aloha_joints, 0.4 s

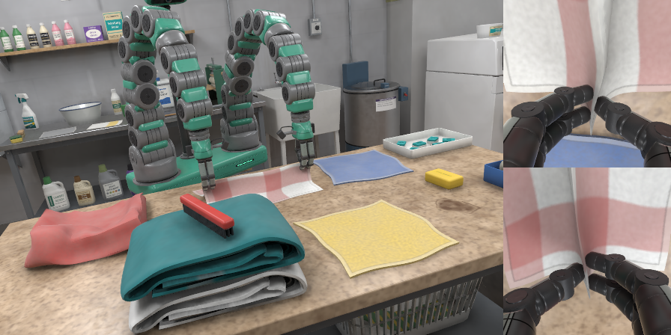R joints 2 2 -4 33 11 14 17, 424 -224 54, 2 -1 -100, 90 -44 2, 0, tips 0 -10 145, 12 6 146, -12 6 146. L joints -22 9 7 24 -14 19 -2, 565 65 53, 1 -1 -100, -90 44 -1, 0, tips 0 14 144, 12 -2 145, -12 -3 145. Camera 1372 -803 474, -74 59 -33, 65 75 -12
[-0.381, 0.152, 0.116, 0.420, -0.247, 0.332, -0.041, 0.00, 0.000, 0.014, 0.144, 0.012, -0.002, 0.145, -0.012, -0.003, 0.145, 0.036, 0.029, -0.067, 0.578, 0.186, 0.244, 0.295, 0.00, 0.000, -0.010, 0.145, 0.012, 0.006, 0.146, -0.012, 0.006, 0.146]

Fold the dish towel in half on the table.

[-0.403, 0.109, 0.135, 0.405, -0.276, 0.396, -0.036, 0.00, 0.000, -0.006, 0.134, 0.012, 0.013, 0.137, -0.012, 0.012, 0.137, 0.027, -0.021, -0.085, 0.553, 0.192, 0.331, 0.314, 0.00, 0.000, 0.013, 0.133, 0.012, -0.010, 0.138, -0.012, -0.009, 0.138]
